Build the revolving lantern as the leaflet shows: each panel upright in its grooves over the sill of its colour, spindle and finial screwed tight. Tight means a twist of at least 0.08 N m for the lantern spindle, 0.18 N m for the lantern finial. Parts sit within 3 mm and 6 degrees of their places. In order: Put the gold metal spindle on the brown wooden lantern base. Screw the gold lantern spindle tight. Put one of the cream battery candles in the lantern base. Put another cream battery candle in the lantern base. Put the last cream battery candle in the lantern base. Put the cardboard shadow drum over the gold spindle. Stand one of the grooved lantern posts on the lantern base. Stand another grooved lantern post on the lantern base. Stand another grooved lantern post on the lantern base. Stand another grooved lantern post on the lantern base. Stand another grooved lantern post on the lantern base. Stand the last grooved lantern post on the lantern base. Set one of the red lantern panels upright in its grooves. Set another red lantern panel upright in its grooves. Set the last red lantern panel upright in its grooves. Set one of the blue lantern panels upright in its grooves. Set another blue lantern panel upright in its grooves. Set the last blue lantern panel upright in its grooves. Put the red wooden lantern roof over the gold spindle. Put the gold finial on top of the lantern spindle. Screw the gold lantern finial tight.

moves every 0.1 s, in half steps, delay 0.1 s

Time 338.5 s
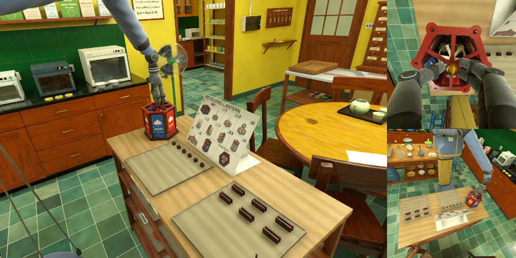C526 R439613577500600499557499418031t500473676i515526678m485526678e415460487

R496498498500420500500e511518495
R496498498498436501500t500505500i500496500m500495500e516528495
R496498498498456501500t500505500i500496500m500495500
R497498499500476500500t500505500i500496500m500495500
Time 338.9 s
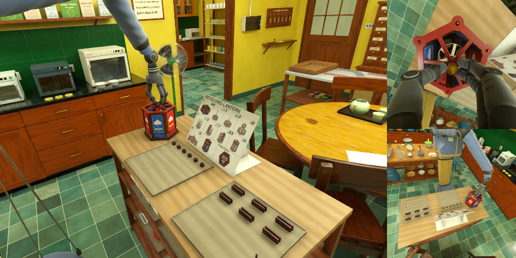C526 R438613577500600500590500456022t500478676i515523678m485522678e418462485

R498496501500502500500t500499500i500496500m500495500
R498496501500526500500t500499500i500496501m500499500
R498498501502548499500i500496500m500500499
R498498501502566499500i500495500
